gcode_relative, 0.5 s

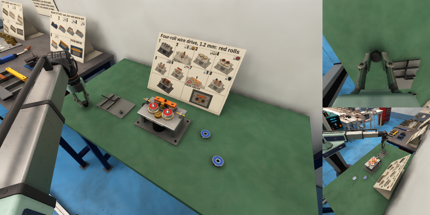R 595 623 33, 0 -1 -100, 99 -11 0, 27. Base. Camera 343 -3 546, 58 37 -72, 52 -85 -2

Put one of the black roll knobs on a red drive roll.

G91 G1 X14.4 Y-57.0 Z42.2 A0.3 B-0.3 C16.6 S23.0
